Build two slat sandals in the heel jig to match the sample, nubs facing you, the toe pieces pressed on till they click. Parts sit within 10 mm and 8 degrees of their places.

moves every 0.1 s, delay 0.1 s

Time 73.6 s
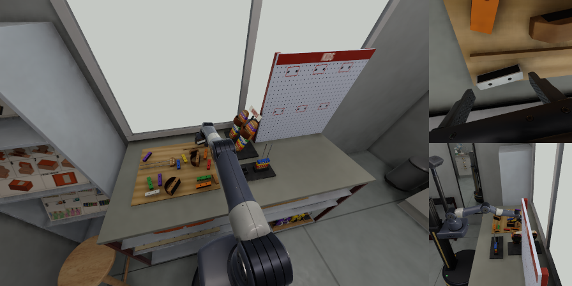C543 R474689457477587544411500454094e507610353 E488543

hold
hold
R501499499500500500472
hold
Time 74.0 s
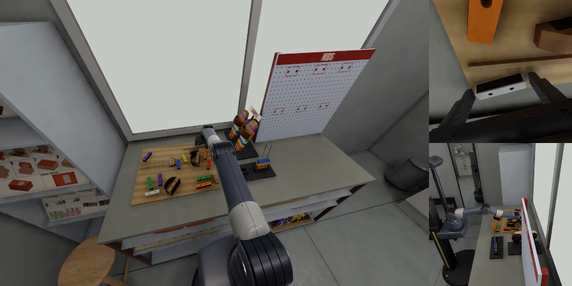C543 R474693457477586545411500454094e507613353 E488543

hold
R500499499
hold
hold
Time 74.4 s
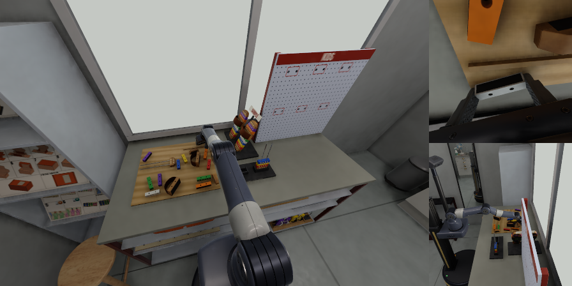C543 R474693457477587544411500454077e507613353 E488543

R501498499
R501490499
R500480498
R500471498
R499467498
